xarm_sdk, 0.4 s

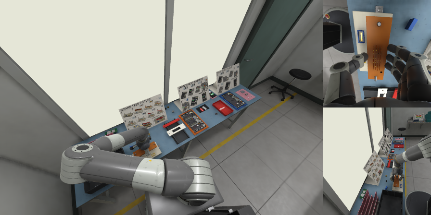R 415 156 96, 0 0 -100, 97 23 0, 49, tips 0 -37 175, 30 35 178, 0 35 178, -30 35 178. Base. Camera 14 135 1061, 62 -19 -76, -29 -96 0
arm.set_servo_cartesian([415.4, 156.1, 95.6, 179.9, -0.2, 103.4])
arm.set_gripper_position(275)
arm.move_thumb(0.0, -37.3, 175.2)
arm.move_index(30.3, 35.3, 177.7)
arm.move_middle(0.0, 35.2, 177.6)
arm.move_ring(-30.3, 35.1, 177.6)
base.move(0.0, 0.0, 0.0)

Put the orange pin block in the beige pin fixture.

arm.set_servo_cartesian([415.4, 156.0, 61.5, 179.9, -0.1, 103.4])
arm.set_gripper_position(191)
arm.move_thumb(0.0, -6.5, 165.2)
arm.move_index(30.3, 17.9, 173.7)
arm.move_middle(0.0, 17.8, 173.7)
arm.move_ring(-30.3, 17.8, 173.6)
